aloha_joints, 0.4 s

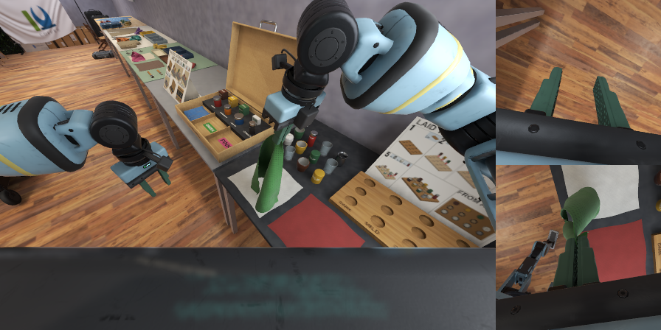R joints 102 29 -71 111 91 -99 47, 404 -74 1182, 18 12 -98, 58 -81 0, 2. L joints 101 59 -94 124 90 -88 -61, 359 254 1041, -1 0 -100, -81 59 1, 39. Torso joints 515. Base. Head 0 49. Camera 93 0 1437, 66 0 -75, 0 -100 0
[1.755, 1.022, -1.646, 2.164, 1.575, -1.531, -1.060, 0.35, 1.778, 0.502, -1.247, 1.940, 1.592, -1.733, 0.815, 0.02, 0.515, 0.000, 0.000, 0.000, 0.002, 0.851]

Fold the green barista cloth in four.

[1.750, 1.022, -1.651, 2.188, 1.514, -1.512, -1.067, 0.38, 1.780, 0.497, -1.248, 1.934, 1.591, -1.735, 0.823, 0.00, 0.515, 0.000, 0.000, 0.000, 0.002, 0.850]
